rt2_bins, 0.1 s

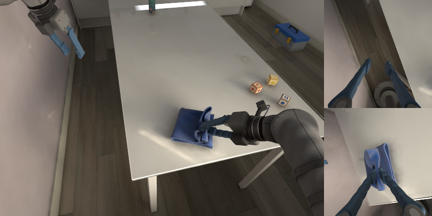R 655 -82 781, 19 71 -68, 10 -70 -71, 4. L 684 447 906, 27 4 -96, 13 -99 0, 44. Camera 272 -82 1290, 60 25 -76, 41 -91 2

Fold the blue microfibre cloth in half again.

0 128 129 129 128 128 128 255 128 128 128 128 128 128 164
